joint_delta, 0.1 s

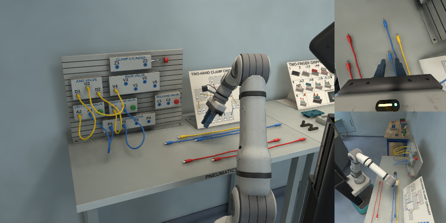R joints 79 22 94 28 72 -113, 253 -487 88, 42 17 -89, 38 -92 1, 27. Torso joints 340. Base. Camera 149 679 606, 22 -90 -37, -97 -24 0

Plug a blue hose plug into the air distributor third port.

R501505501508501492500
